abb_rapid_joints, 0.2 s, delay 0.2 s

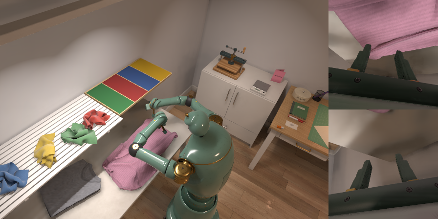R joints 94 32 -77 91 84 -120 -52, 668 -237 918, 50 -35 -79, 57 82 0, 49. L joints 104 10 -82 105 106 -104 -88, 489 -62 941, 30 -21 -93, 57 82 0, 49. Torso joints 214. Base. Camera -110 934 2302, 34 -62 -70, -84 -54 8
T_ROB_R: MoveAbsJ [93.5,32.4,-76.6,90.8,84.0,-120.2,-52.4], vmax, fine, tool0;
T_ROB_R: g_MoveTo 49.4;
T_ROB_L: MoveAbsJ [103.9,10.5,-82.1,104.9,106.1,-104.4,-88.1], vmax, fine, tool0;
T_ROB_L: g_MoveTo 49.2;
Set_torso [214.4];
Set_base [0.0,0.0,0.0];

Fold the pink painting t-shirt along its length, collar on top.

T_ROB_R: MoveAbsJ [93.6,32.4,-76.6,90.8,84.0,-120.3,-52.3], vmax, fine, tool0;
T_ROB_L: MoveAbsJ [103.9,10.6,-82.1,105.0,106.0,-104.4,-88.2], vmax, fine, tool0;
Set_base [1.6,-7.2,-2.2];
